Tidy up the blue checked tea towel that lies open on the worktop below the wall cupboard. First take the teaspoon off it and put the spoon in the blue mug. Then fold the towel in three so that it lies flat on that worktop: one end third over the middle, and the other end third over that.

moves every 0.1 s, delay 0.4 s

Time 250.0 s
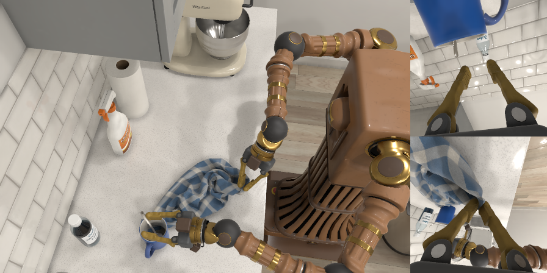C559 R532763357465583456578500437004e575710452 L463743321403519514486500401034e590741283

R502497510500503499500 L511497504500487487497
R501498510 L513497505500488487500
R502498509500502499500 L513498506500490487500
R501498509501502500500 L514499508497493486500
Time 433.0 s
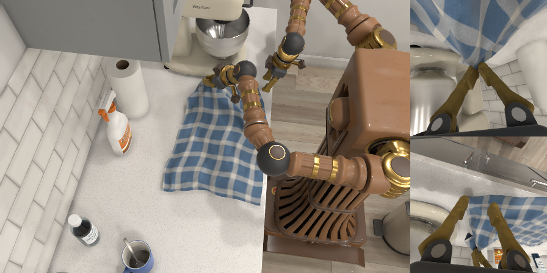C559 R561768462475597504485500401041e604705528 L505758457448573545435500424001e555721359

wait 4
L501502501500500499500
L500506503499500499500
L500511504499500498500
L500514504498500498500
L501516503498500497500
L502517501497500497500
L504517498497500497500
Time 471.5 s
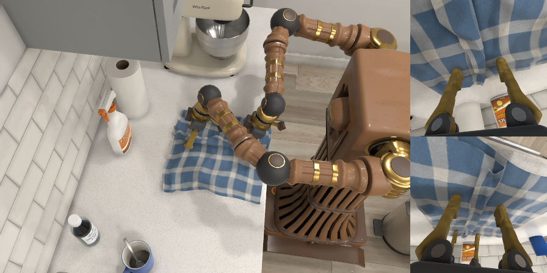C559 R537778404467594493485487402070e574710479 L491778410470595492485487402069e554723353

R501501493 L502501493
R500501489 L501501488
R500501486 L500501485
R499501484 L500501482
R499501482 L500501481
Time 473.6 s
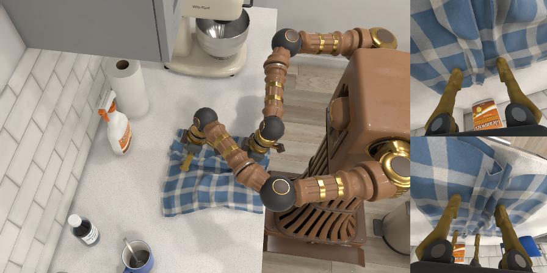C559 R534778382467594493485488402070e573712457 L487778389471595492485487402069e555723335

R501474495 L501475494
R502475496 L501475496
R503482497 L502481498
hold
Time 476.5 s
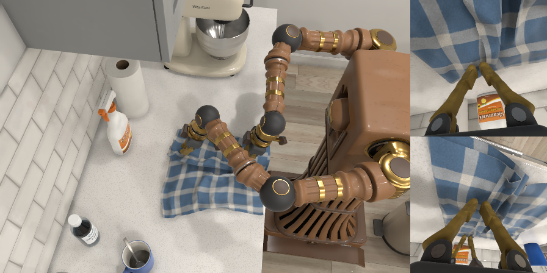C559 R537778391471596501485497401007e574710460 L486777397465594502485497401006e555724335

R500503513 L501502511
R499502516500500500506 L500502515
R499502519e497507510 L500501518500500500507e497510533
R499502521e497510519 L500501520
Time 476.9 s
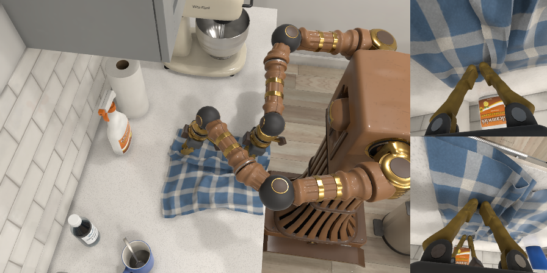C559 R537780392471596501485497401006e573711462 L486780398465594502485497401006e555726337

R499503522 L501502521
R499503522 L501502521
R500502522 L501502521
R499502522 L501501521e501510539
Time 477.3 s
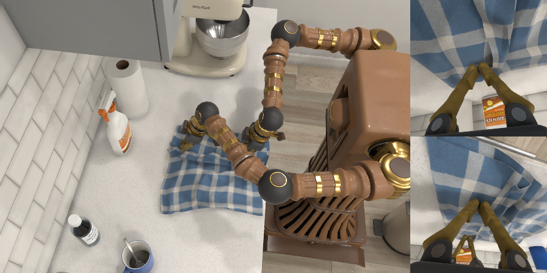C559 R536780397471596501485497401003e573711466 L486780403465594502485497401004e554726341

R499502522 L501501521
R498502522 L501501521
R498502521 L502501521
R498502519 L502501520
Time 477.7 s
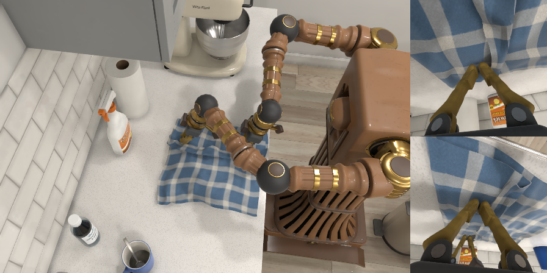C559 R536780404471596501485497401003e573711473 L485780410465594502485497401004e554726348

R499502517 L503501517
R500502514 L503502512
R501502511 L503502509
hold
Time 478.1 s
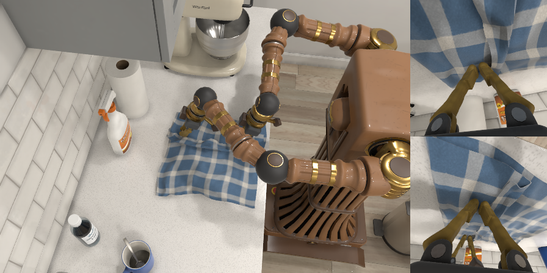C559 R535780411471596501485496401003e574711479 L484780417465594502485497401004e554726356

R501502504
R501502502
hold
hold
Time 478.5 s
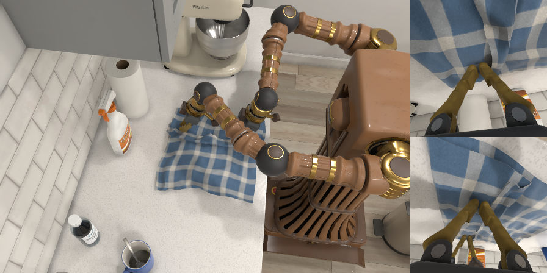C559 R535780415471596501485497401003e575710483 L484780421465594502485497401004e555726361

R501502499500500499509 L503502498500500499508
R500502497500500499517 L503502496500500499516
R500502496 L502502494
R500504496500500500512 L503503493500501500513
R500505495 L502504492
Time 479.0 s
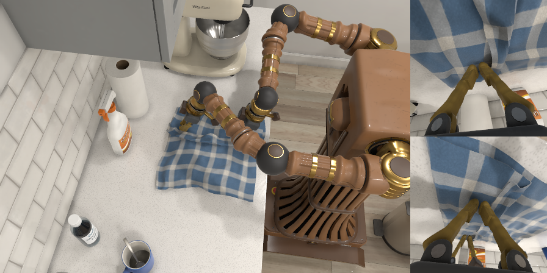C559 R535780416471596501485497401003e575710484 L484780422465594502485497401004e555726362

R500505495500500500508 L502505492500500500508
R500505494 L502504492
R500506494500500500509 L502505493499500499509
R500506494 L502505492
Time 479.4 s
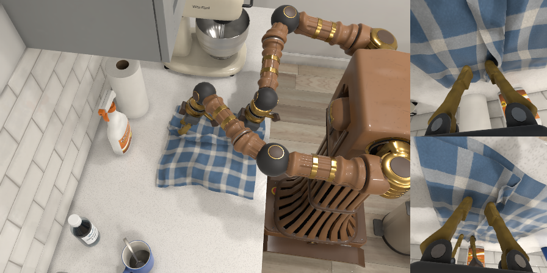C559 R534780414471596501485497401028e575710483 L484779420465594503485497401028e555726361

R500506494500500500508 L502505492499500499508
R500506493 L502505491
R500506494499500499509 L502506492499500500508
R500506493 L502506492
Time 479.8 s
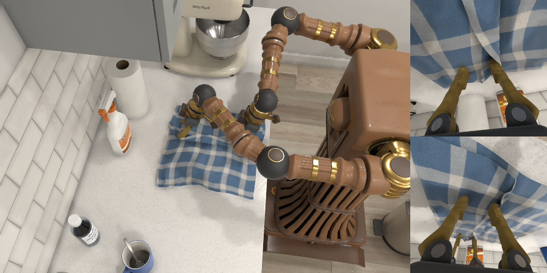C559 R534780412471596502485498401044e575710481 L484779419465594503485498401043e554726359

R500506494498500500508 L502506493499500500508
R500506493498500500500 L502505492
R500506494498500500508 L502505492498500499508
R500506493 L502505491
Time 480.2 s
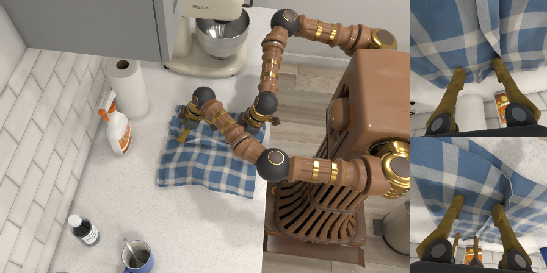C559 R534780411471596503485499401060e574710479 L483779417465594504485498401059e554725357

R500506493498500500508e498512498 L502504492498501500508e501511513
R500506492 L502504491
R500506493 L502504492
R500505494498500500497
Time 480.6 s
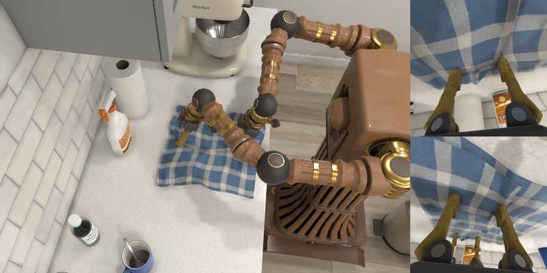C559 R534780409471596503485498401075e574710477 L483779415465594504485499401074e554725355

R501505495 L501505494
hold
hold
hold
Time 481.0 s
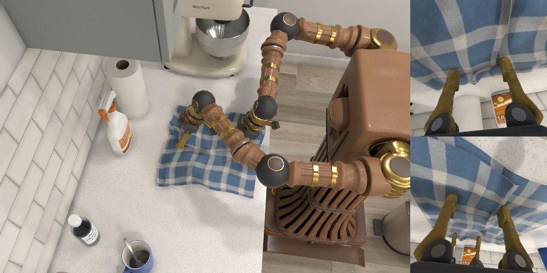C559 R533780407471596503485499401083e574711475 L483779413465594504485498401082e554726353

hold
hold
hold
hold
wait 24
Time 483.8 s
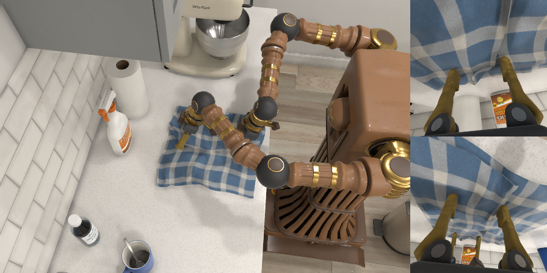C559 R533780407471596503485499401081e574711474 L483780413465594504484498401082e554726352

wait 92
L502502497
L502500497
L502496497
L503492497498500500497
L503488498499500500496
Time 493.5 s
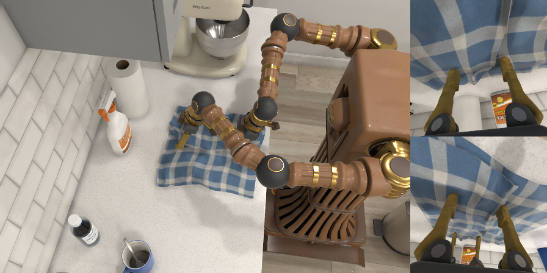C559 R533780407471596503485499401081e574711474 L483779413465594504484498401082e554726352

L503485500500501500492
L503486502500504500500
L503487503500508500489
L504490505500510500500
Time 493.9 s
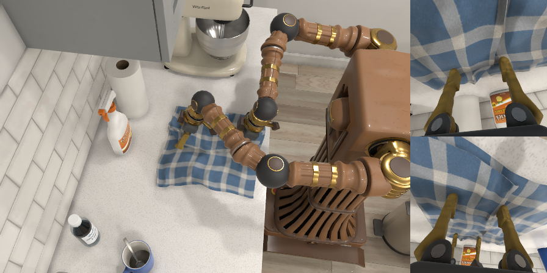C559 R533780407471596503485499401081e574711474 L483778412465594502485497401078e554726352

L504492507500512500484
L504494509500514500500
L504496510500516500481
L503497511500518500500e501510521
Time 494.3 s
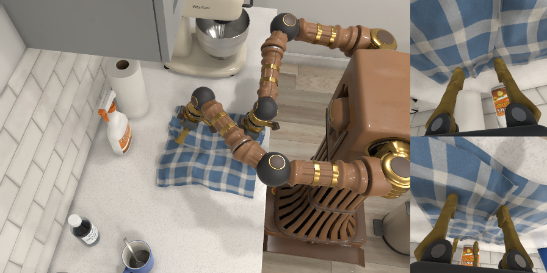C559 R533780407471596503485499401081e574711474 L483774413465594504479497402060e554723352

L503498512500518500484
L504500512500518500500
L504501511500518500488
L504503510500517500500
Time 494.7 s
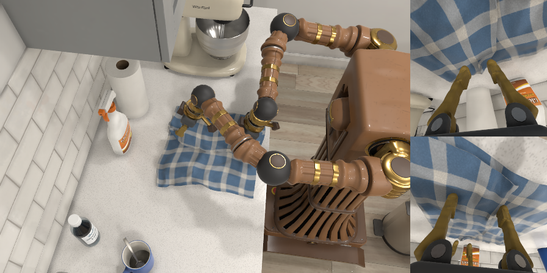C559 R533780407471596503485499401081e574711474 L483772416467594510464497407031e554722353

L504505509500516500500
L504507508500513500500
L505507505500510500500
L504508502500507500500
